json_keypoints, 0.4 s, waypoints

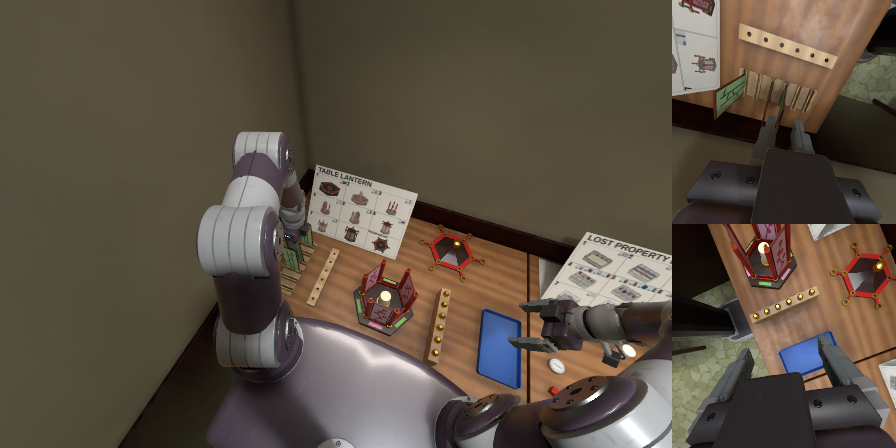R 358 -321 1132, 9 40 -91, 98 -21 0, 92. L 397 344 1042, -1 8 -100, -99 -11 0, 24. Base. Camera 10 29 1816, 53 23 -81, 39 -92 0
{"right": {"points": [348.0, -369.5, 1241.5, 303.5, -309.9, 1131.8, 413.4, -333.1, 1132.2]}, "left": {"points": [398.1, 334.5, 1161.3, 374.9, 341.7, 1041.7, 418.9, 346.5, 1041.7]}, "base": [0.0, 0.0, 0.000]}

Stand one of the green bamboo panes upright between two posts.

{"right": {"points": [347.9, -369.1, 1241.7, 303.4, -309.5, 1132.1, 413.3, -332.8, 1132.4]}, "left": {"points": [393.8, 371.8, 1133.7, 371.1, 382.4, 1014.2, 415.4, 382.6, 1014.1]}, "base": [0.1, 0.0, 0.000]}
